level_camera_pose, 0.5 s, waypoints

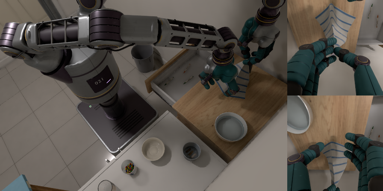R 258 956 565, 11 99 0, -61 7 79, 73, tips 0 -54 232, 37 47 235, 0 47 235, -37 47 235. L 420 887 696, 0 100 0, -66 1 75, 0, tips 0 9 229, 37 -7 232, 0 -17 236, -37 -6 232. Camera 1220, -13 86 49, 99 15 0
R565739391511599500439507579073t500500500i500500500m500500500r500500500 L605722424500600500434501575000t500500500i500500500m500500500r500500500

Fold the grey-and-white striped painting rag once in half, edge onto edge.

R570743396514599499435510575070t500504500i500501500m500501500r500501500 L605722424500600500434500575000t500495498m500510496
